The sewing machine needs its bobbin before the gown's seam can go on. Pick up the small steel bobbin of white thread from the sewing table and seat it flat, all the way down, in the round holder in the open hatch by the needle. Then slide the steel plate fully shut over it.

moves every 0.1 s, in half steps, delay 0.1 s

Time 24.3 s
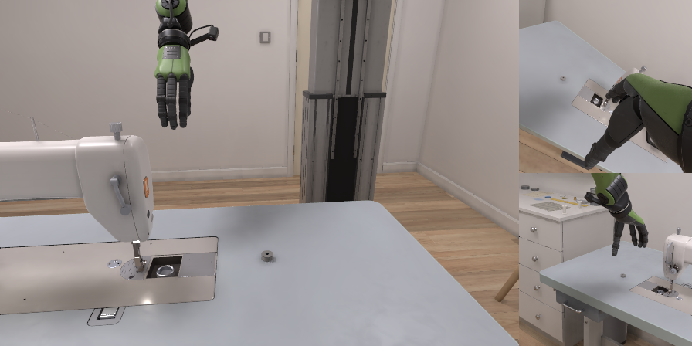C521 R458527421500600500508500400096t515488623i521606624m504606625r487607622e447422489

hold
Rm500498500
Ri498500500m500481499r500489501
Ri496500500m500456485r500458494
Ri495500500m502446462r502437467
Rm502460457r503450448
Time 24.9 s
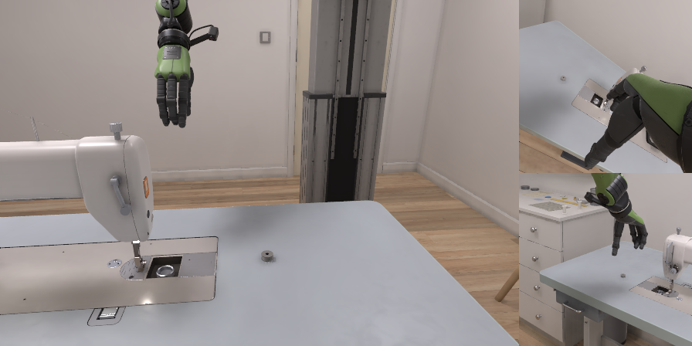C521 R458527421500600500508500400091t515488623i519605624m504583622r487589622e447422489

Ri498500500m502483470r502479458
Rr501497480
Rm500499494r500499493
Rm500500495r500500495
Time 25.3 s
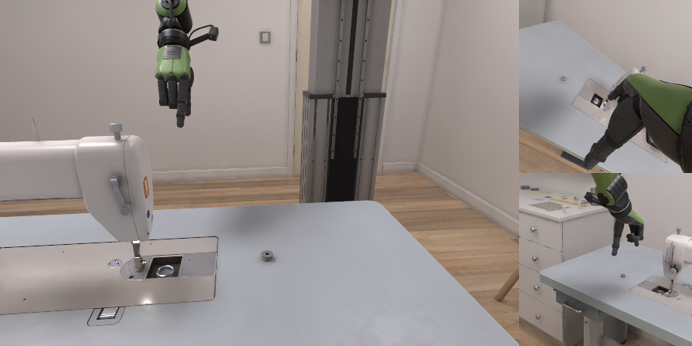C521 R458527421500600500508500400072t515488623i515605624m506543578r490540570e447422489

R500504500
R500514500e500514500
R500526500e500528500
R500540500e500540504
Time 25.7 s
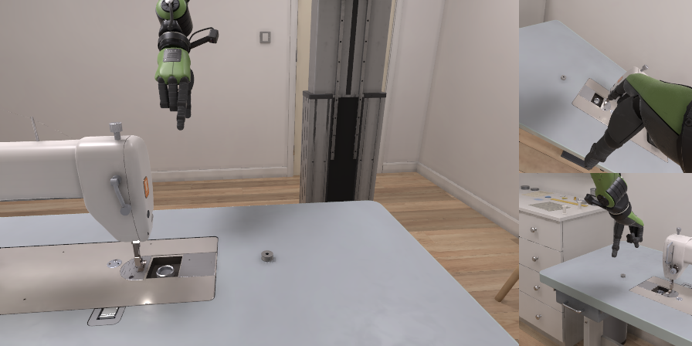C521 R458529421500600500508500400072t515488623i515606624m506543574r490540566e447423489

R500552498e499550508
R500558498e501556512
R502556496e499552510
R502554496e500548506
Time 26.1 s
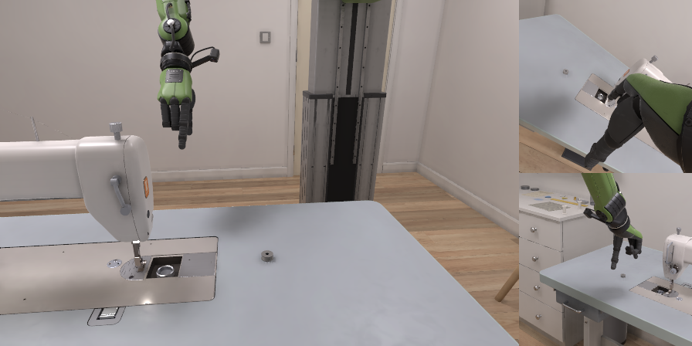C521 R458540421500600499508499400072t515488623i515606624m506543574r490540566e447433491

R502550494e500544500
R500552494e500544500
R500552494e500544500
R500552496e500546502
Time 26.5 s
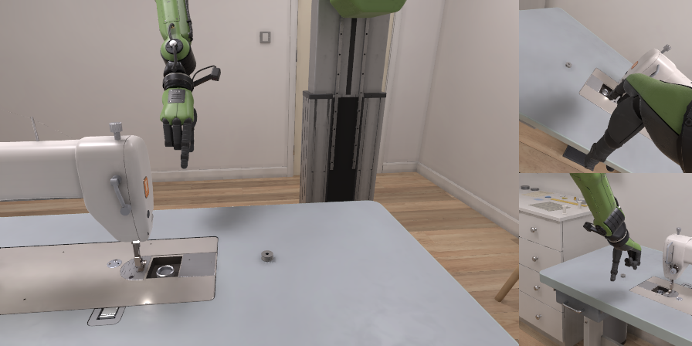C521 R458549421500600499508499400072t515488623i515606624m506543574r490540566e447443491

R502552496e500546502
R502550494e500544500
R502544494e501538492
R500532494e499526486
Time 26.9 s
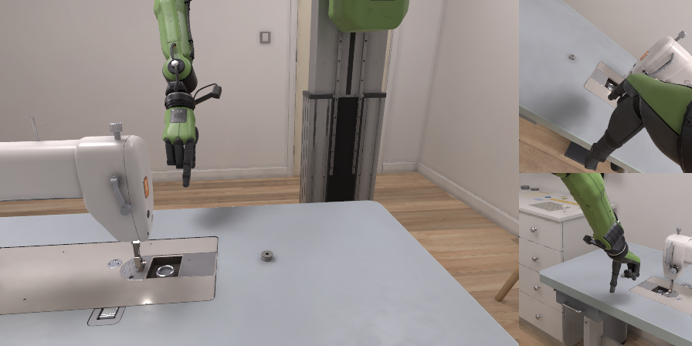C521 R458559421500600499508499400072t515488623i515606624m506543574r490540566e447453491

hold
R500502500
hold
hold
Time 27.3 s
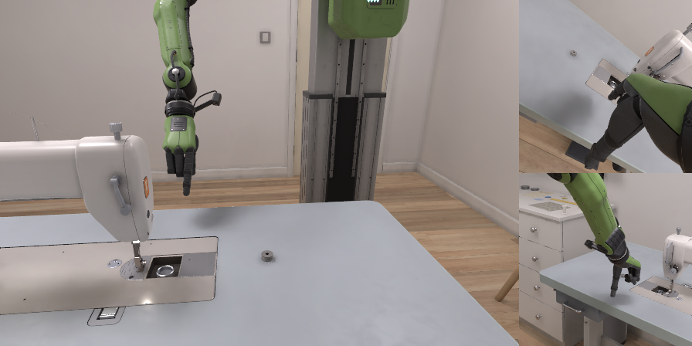C521 R458562421500600500508500400072t515488623i515606624m506543574r490540566e447457489

hold
R510502499496500504500t500502501i500498501
R520502499491498509500t500507502i500493502r500500499
R530502498485496517500t500503501i500497501r500501500
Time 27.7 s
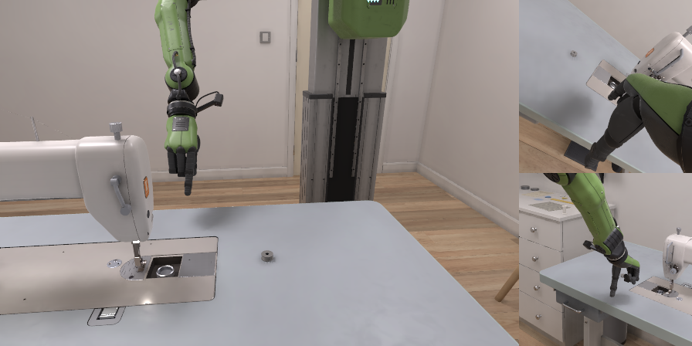C521 R459562420498600498508498400070t515489623i515604624m506543574r490540566e447458490

R536504494481496521500t500508501i500493501
R543504487480496525500t500507501i500495500
R548504477482496527500t500514502i500488502m500500498r500500498
R552506466484496529500t500503499i500502498m500500501r500499500
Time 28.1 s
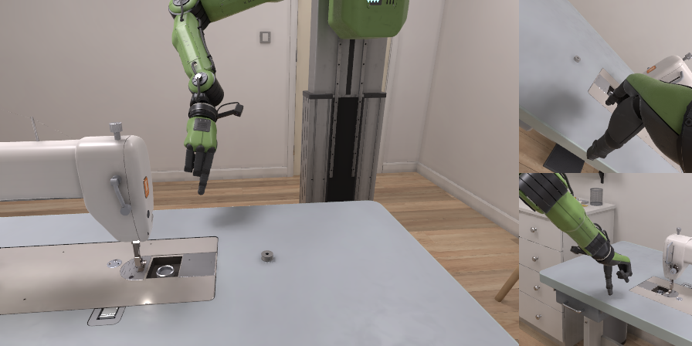C521 R466563418482597485513487402054t515498625i516591628m506543574r490541566e450472503

R555510454488494529500t500506499i499502497m500500501
R562514440492492530500t500504498
R565516426496490528500t500509500i500494499
R566516420500490524500t500511500i500489500
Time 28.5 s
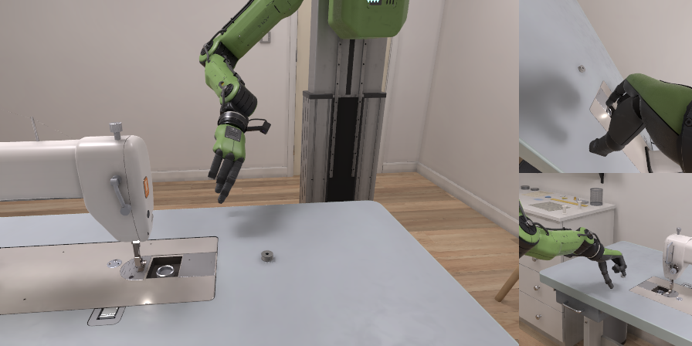C521 R476564409465591476519482403046t515506625i515590625m506543574r490540566e467502511

R564514418505488520500t500511500i500488500
R560512416507486519500t500509500i500489500
R554512417507486515500t500501500i500496500
R541510433507488511500t501512498i502485498m500500498r500501498
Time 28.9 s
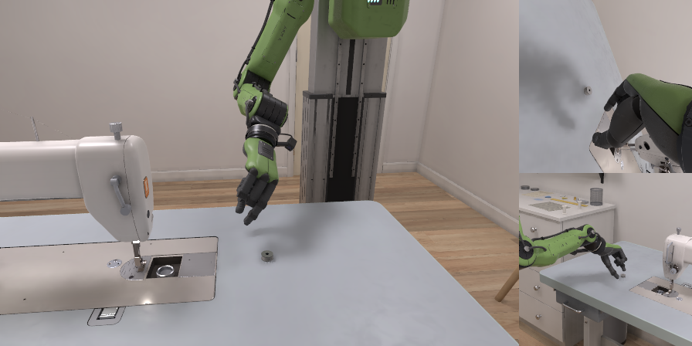C521 R490567389453585475531489405026t515519625i515576626m506543574r490540566e491523498

R528506450505490508500t500501500i500496500m501500500r500501500
R517504463504494506500t500501500i500498500m500500501
R510504475504496504500t501514497i501486497m500500499r500500499
R505502486t499501500i499501500m499500500r500499500
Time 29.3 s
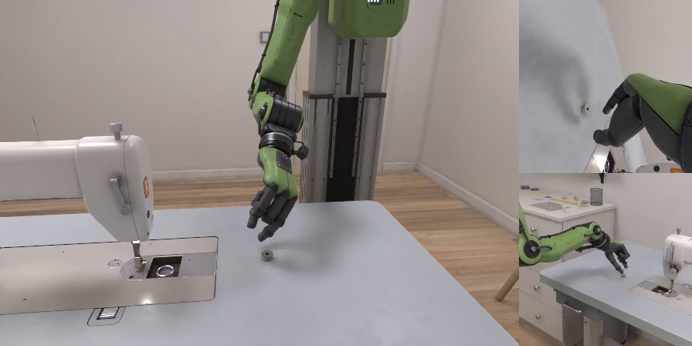C521 R495569379450583476537495407020t515522624i516570625m507543574r490541566e502527485

Rt499498501
Rm500500501r500500501
hold
R502500500
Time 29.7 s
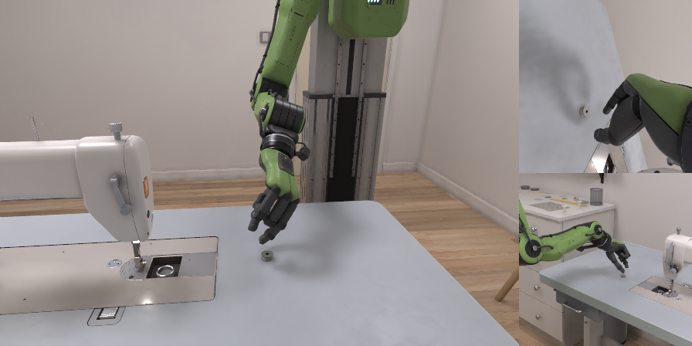C521 R496569377449583476538496407019t515524625i515570625m506543574r490540566e503527483

R508504497500498500500
R513510491500496500500
R515522489500496500500
R517532489500494500500
R512532495
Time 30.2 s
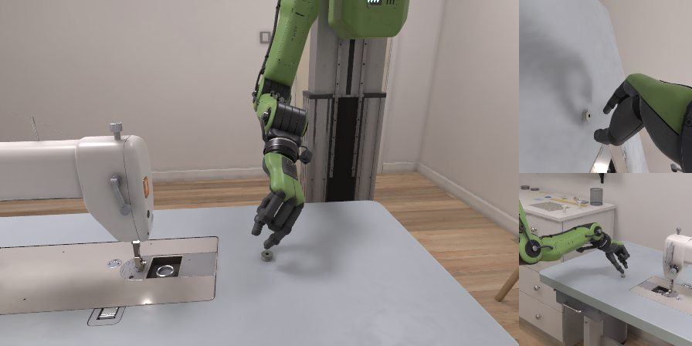C521 R498571376450583475539496408019t515523625i515570625m506543574r490540566e505528482

R506526498
R500518500
R500512500500498500500
R502508500
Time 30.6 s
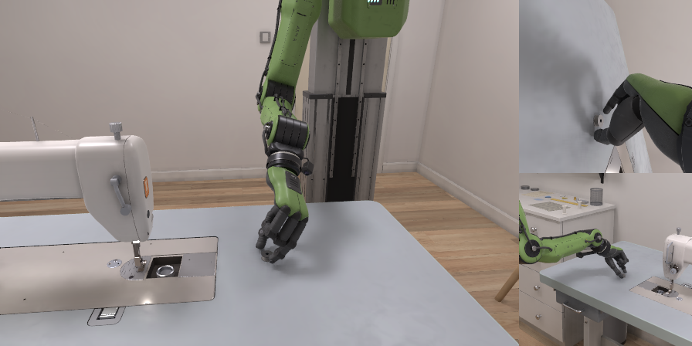C521 R500577375451583474541496409019t515523625i515570625m506543574r490540566e508528481

hold
R500504500t502500499
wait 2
Rt503500500
Rt503503500i500496500
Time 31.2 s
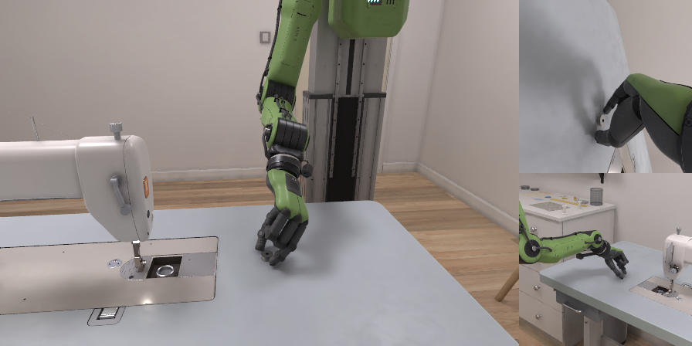C521 R500578375450583474542496409020t513522624i515570625m506543574r490540566e508528481

R500502502t502504500
Rt502504501i500495500
Rt502503501i500495500
Rt502504500i500495500
Rt502506500i501495500
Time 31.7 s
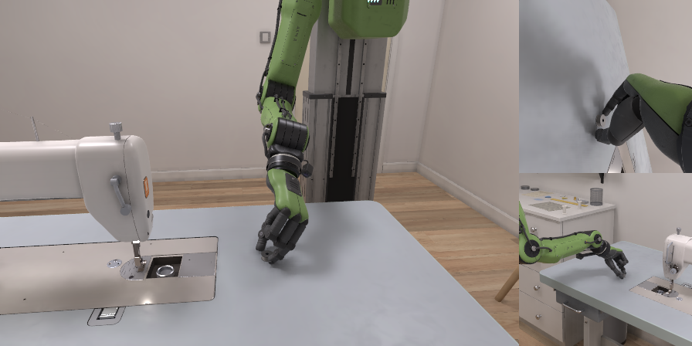C521 R500578375450583474542496409015t513525625i515565625m506543574r490540566e508528481

R500502500t502506500i501495500
R500498500t502505500i501495500
R498492500500502500500t502502499i500498499
R494482500t501504498i500495498m500500498r500500498
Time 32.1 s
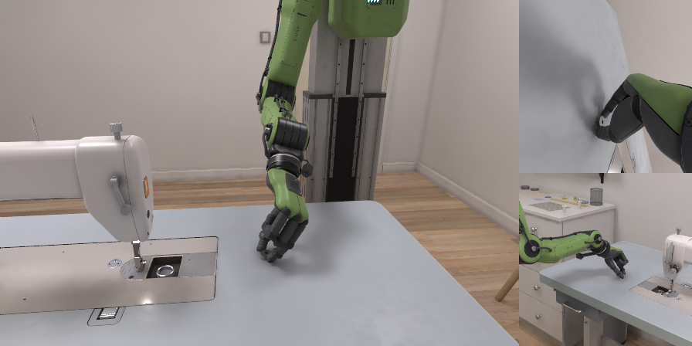C521 R500578375450583474542496409009t514529625i516561626m506543574r490540566e508528481

R486476497500504500500i500496498m500500497r500500497
R466474496500510500500t500507499i501495499m500500497r500500497
R449474490500514500500m500500497r500500497
R431482489500518500500
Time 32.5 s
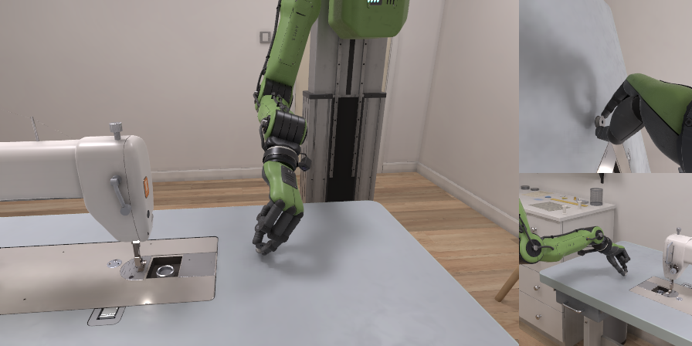C521 R496573375449583476538496408008t515529624i516560625m506544572r490540563e505527481

R419490486500520500500
R415496486500520500500
R415500488500520500500t500505499m500500498r500501499
R419504488500518500500
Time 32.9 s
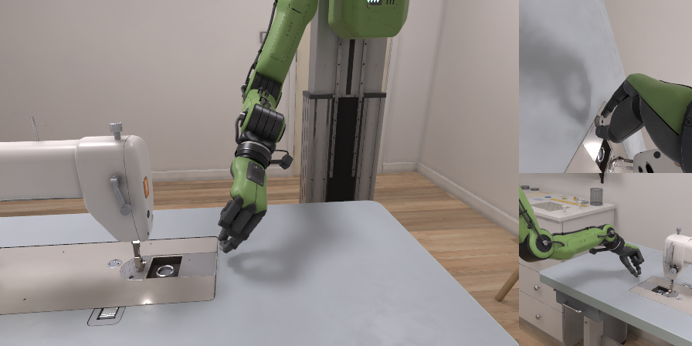C521 R480571372447583483525496403008t514530625i516561626m506544570r490540561e497523476

R425506489500516500500
R440504492500512500500
R458502495500508500500
R472502498500506500500
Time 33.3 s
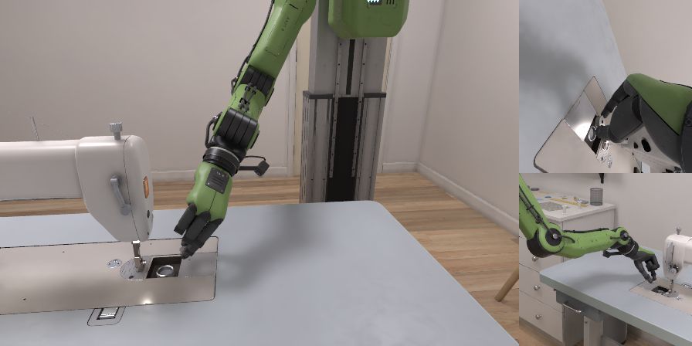C521 R465572370445583490513496401008t514530625i516561626m506544568r490541560e492519471

R482500497
hold
hold
R498500502500500500500
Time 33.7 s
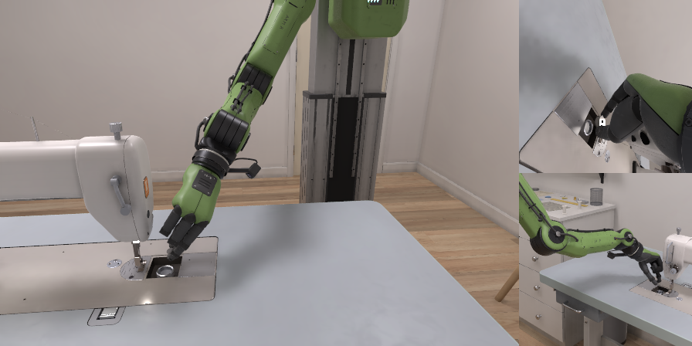C521 R460573370445583491510496401008t514530625i516561626m506544568r490541560e491518469

hold
hold
R496506500
R490512499
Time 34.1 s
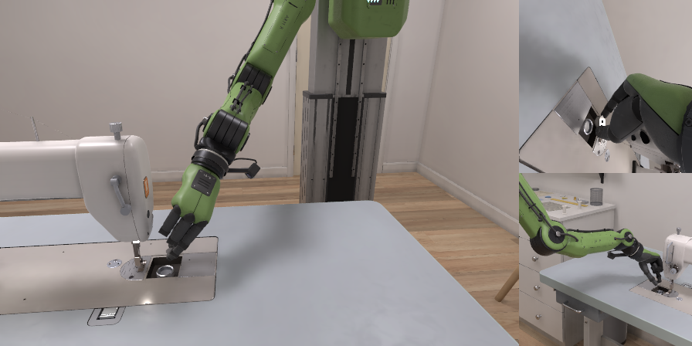C521 R460573370445583491510496401008t514530625i516561626m506544568r490541560e491518470

R486518497
R486520499500500500500
R488520499
R492516499
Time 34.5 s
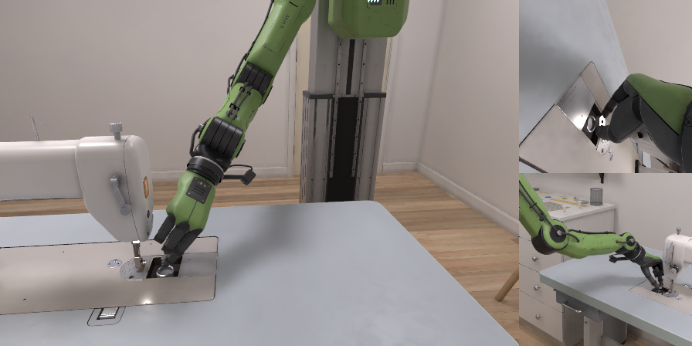C521 R458576370445583491510496401008t514530625i516561626m506544568r490541560e492518468

R496512500
R498510500
hold
hold
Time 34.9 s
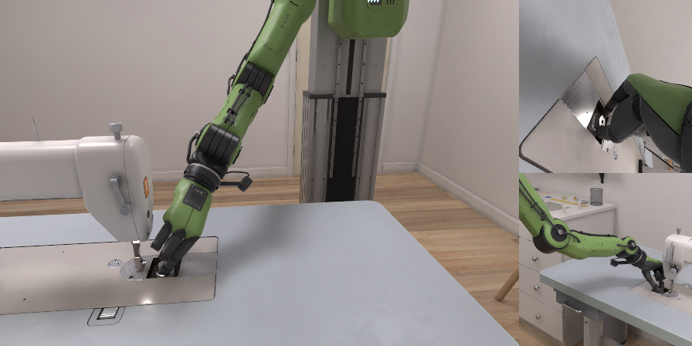C521 R456579370445583491510496401008t514530625i516561626m506544568r490541560e492517466

hold
R500500500
hold
R502500498
R502502498
R502504500
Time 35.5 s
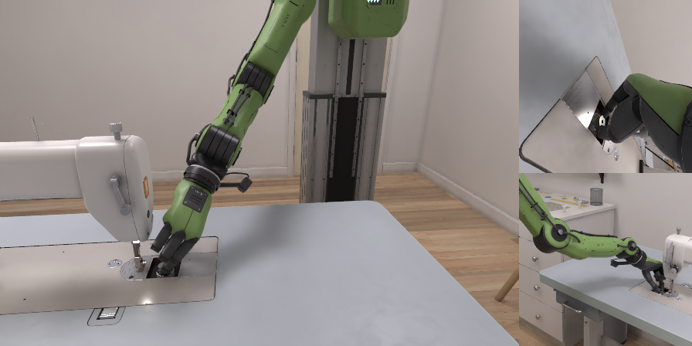C521 R456580369445583491510496401008t514530625i516561626m506544568r490541560e492517466

R500506500500498500500
hold
Rt499504499i500495499
R500500502500500500500t500501500i500498500
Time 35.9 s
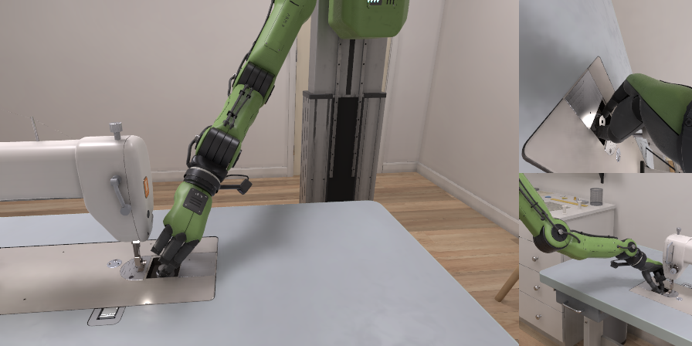C521 R456581369445583491511496401008t514529625i516561626m506544568r490541560e493517466

Rt500499500i500501500
Rt501498500i500502500
Rt501497500i500504500
Rt500496500i500504500
